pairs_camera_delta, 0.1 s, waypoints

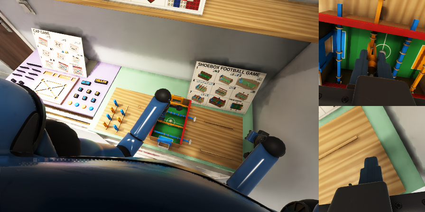R 479 162 740, 28 6 96, 83 49 -27, 0. L 16 64 850, 0 48 88, 30 -84 46, 17. Base. Camera 923, 0 -48 -88

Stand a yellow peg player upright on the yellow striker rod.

R: position x=+0 y=+0 z=+1 rotation rx=-0.3 ry=-0.5 rz=-0.2 grip=+1 | L: position x=+0 y=+3 z=+6 rotation rx=+0.0 ry=+0.6 rz=+0.4 grip=-17 | base forward=+0 left=+1 turn_left=+0.0
